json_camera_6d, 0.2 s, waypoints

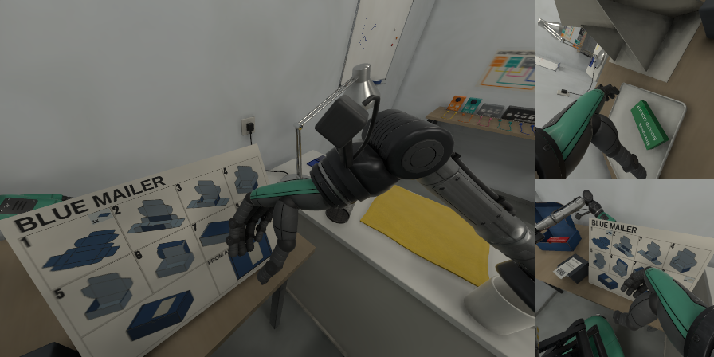R -23 109 242, -36 93 6, -71 -32 63, 40, tips 15 19 124, 21 75 125, 4 74 125, -12 75 122, -28 77 109. L -469 135 426, -10 63 77, -96 15 -25, 96, tips 15 31 112, 21 -125 112, 4 -125 113, -12 -125 109, -29 -121 88. Base. Camera 1204, 2 -82 -58
{"right": {"position": [-0.023, 0.109, 0.242], "rotation": [-0.604, -0.183, -0.776, -0.711, -0.316, 0.628], "gripper": 0.040, "thumb": [0.015, 0.019, 0.124], "index": [0.021, 0.075, 0.125], "middle": [0.004, 0.074, 0.125], "ring": [-0.012, 0.075, 0.122], "little": [-0.028, 0.077, 0.109]}, "left": {"position": [-0.469, 0.135, 0.426], "rotation": [0.273, 0.759, -0.591, -0.957, 0.149, -0.250], "gripper": 0.096, "thumb": [0.015, 0.031, 0.112], "index": [0.021, -0.125, 0.112], "middle": [0.004, -0.125, 0.113], "ring": [-0.012, -0.125, 0.109], "little": [-0.029, -0.121, 0.088]}, "base": [0.000, 0.000, 0.000]}

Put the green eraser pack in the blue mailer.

{"right": {"position": [-0.023, 0.109, 0.242], "rotation": [-0.604, -0.183, -0.776, -0.711, -0.316, 0.628], "gripper": 0.040, "thumb": [0.015, 0.019, 0.124], "index": [0.021, 0.075, 0.125], "middle": [0.004, 0.074, 0.125], "ring": [-0.012, 0.075, 0.122], "little": [-0.028, 0.078, 0.109]}, "left": {"position": [-0.470, 0.145, 0.436], "rotation": [0.274, 0.759, -0.591, -0.956, 0.150, -0.251], "gripper": 0.096, "thumb": [0.015, 0.026, 0.115], "index": [0.021, -0.119, 0.116], "middle": [0.004, -0.120, 0.117], "ring": [-0.012, -0.121, 0.113], "little": [-0.028, -0.116, 0.093]}, "base": [0.000, 0.000, 0.000]}
